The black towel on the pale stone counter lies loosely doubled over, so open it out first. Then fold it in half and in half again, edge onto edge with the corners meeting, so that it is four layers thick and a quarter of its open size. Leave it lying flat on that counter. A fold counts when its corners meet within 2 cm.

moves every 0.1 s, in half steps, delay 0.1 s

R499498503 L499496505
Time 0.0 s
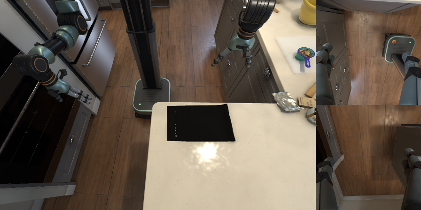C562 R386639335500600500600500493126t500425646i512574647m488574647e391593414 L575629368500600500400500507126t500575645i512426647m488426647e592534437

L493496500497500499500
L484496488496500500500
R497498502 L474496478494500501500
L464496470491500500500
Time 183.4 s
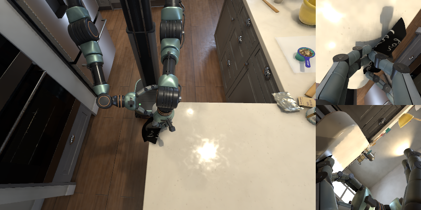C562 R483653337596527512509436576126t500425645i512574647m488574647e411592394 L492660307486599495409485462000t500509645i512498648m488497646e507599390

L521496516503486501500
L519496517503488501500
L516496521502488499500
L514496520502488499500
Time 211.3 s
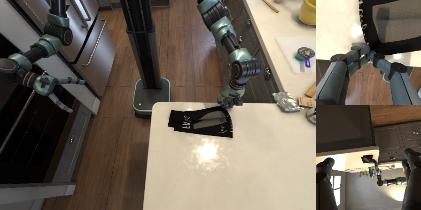C562 R395628334572570494513495599126t500425645i512574647m488574647e365605415 L571662331499599490400500503000t500507646i512495647m488495648e558600416

Lt500521500i500479500m500479500
L499496503t500515500i500485500m500485500
L499494503t500506500i500493500
L499490503t500501500i500498500m500498500
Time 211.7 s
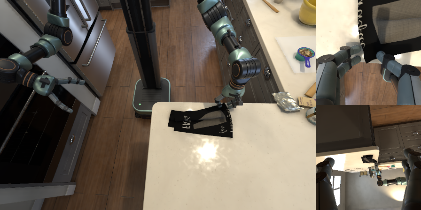C562 R395628334572570494513495599126t500425645i512574647m488574647e365605415 L571662331499599490400500503032t500526645i512476646m488476647e558600416

L499486503
L498482501
L498478501
L501484502
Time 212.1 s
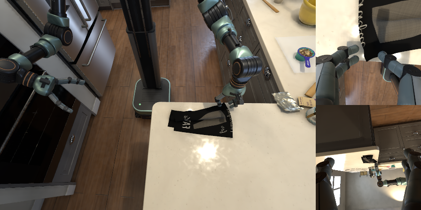C562 R395628334572570494513495599126t500425645i512574647m488574647e365605415 L571659331500599490400500503036t500527645i512474646m488474647e559600416

L501492502
hold
hold
L491488496500502500500t500508500i500491500m500491500
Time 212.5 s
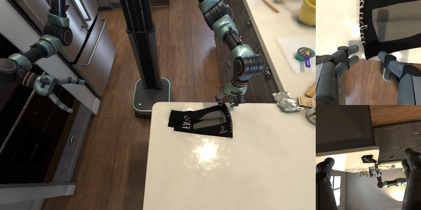C562 R395628334572570494513495599126t500425645i512574647m488574647e365605415 L571658331500599490400500503036t500527645i512474646m488474647e559599416

L484476488498504501500t500517500i500483500m500483500
L478464482496504500500t500524500i500476500m500476500
L472460479496504500500t500527500i500473500m500473500
L466468473497504499500t500528500i500474500m500472500
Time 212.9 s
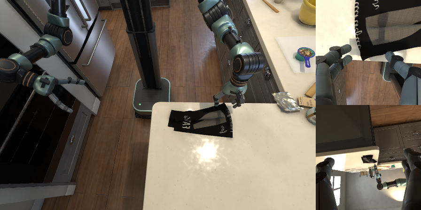C562 R395628334572570494513495599126t500425645i512574647m488574647e365605415 L567652328499599488400500505072t500545646i512456647m488456647e558599414

L463482468497504499500t500519500i500480500m500480499
L459492464497504499500t500511499
L456496463500504500500
L456498463500504500500
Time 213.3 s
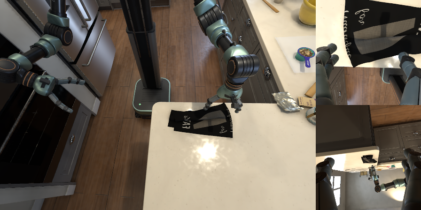C562 R395628334572570494513495599126t500425645i512574647m488574647e365605415 L560649321499599486400500508117t500568646i512434647m488434647e552600408

L455498461499504498500
L451500459499504498500
L449500460500504500500
L451500463500504500500
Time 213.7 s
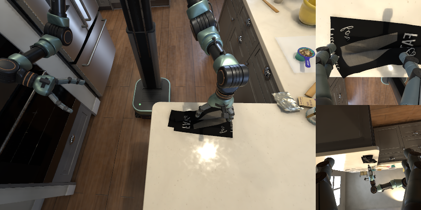C562 R395628334572570494513495599126t500425645i512574647m488574647e365605415 L549649311499599487401500512120t500569645i512432647m488433647e542599399

L455500466499504498500
L464500472
L474500483
L486498492
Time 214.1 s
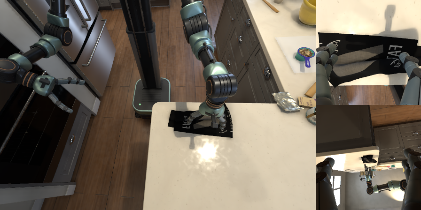C562 R395628334572570494513495599126t500425645i512574647m488574647e365605415 L539650303499599487401501514120t500569645i512432647m488433647e533597391

L496498500
hold
hold
hold
hold
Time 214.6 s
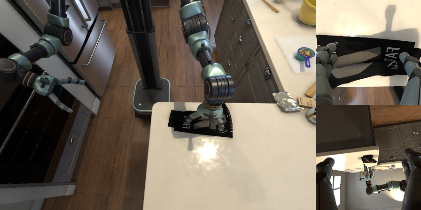C562 R395628334572570494513495599126t500425645i512574647m488574647e365605415 L538650303499599487401501514120t500569645i512432647m488433647e531596390

R499502503 L499502503
R501516502e502516496 L499516503e498514497
R501532502e502534496 L499532503e498532497
R501542502e502542496 L501542502500502500500e500540496
R499540503e502540496 L501540502e500538496
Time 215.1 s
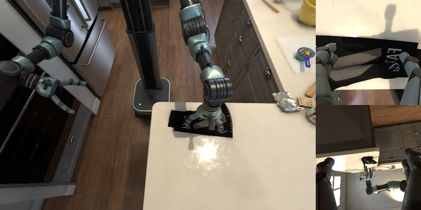C562 R395632334572570494513495599126t500425645i512574647m488574647e365609415 L538654303499599487401501514120t500569645i512432647m488433647e531600390

R499532503e500536496 L501532502e501536497
R499516503e500522496 L499514503e501522497
hold
hold
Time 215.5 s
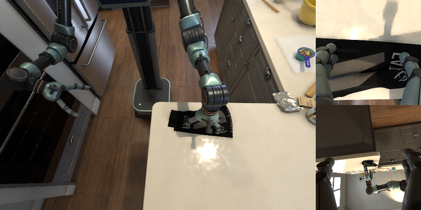C562 R395640334572570494513495599126t500425645i512574647m488574647e365617415 L538662302499599487401501515120t500569645i512432647m488433647e531608390

hold
hold
hold
L501500502
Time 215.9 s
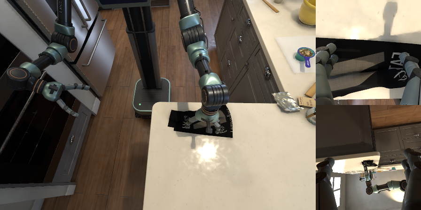C562 R395640334572570494513495599126t500425645i512574647m488574647e365617415 L538661303499599487401501515120t500569645i512432647m488433647e531608390

L501504502
L499504503
L499504503
L499506503
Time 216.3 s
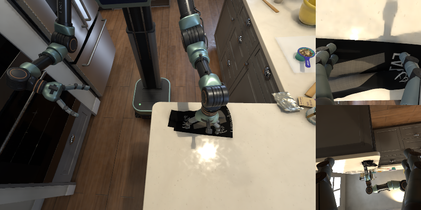C562 R395640334572570494513495599126t500425645i512574647m488574647e365617415 L538663302499599487401501515120t500569645i512432647m488433647e531608390

L499506503
L499504503
L501504502
L501506502
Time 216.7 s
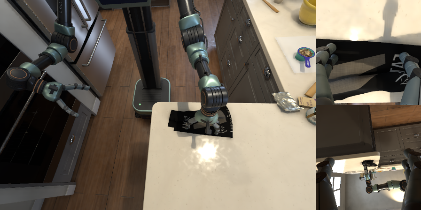C562 R395640334572570494513495599126t500425645i512574647m488574647e365617415 L538664302499599487401501515120t500569645i512432647m488432646e531608390

L499498503
hold
Lt500499501
hold
